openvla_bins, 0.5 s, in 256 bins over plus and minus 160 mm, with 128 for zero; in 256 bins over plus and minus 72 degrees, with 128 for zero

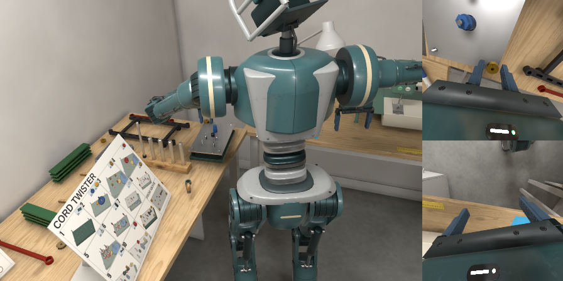R 561 -56 1391, 7 83 55, -100 8 2, 110. L -21 -92 1606, 8 83 55, -98 -5 22, 36. Base. Camera 869, -7 -83 -55

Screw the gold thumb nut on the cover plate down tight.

128 128 128 128 128 128 255 128 128 128 128 128 128 63 128 128 128
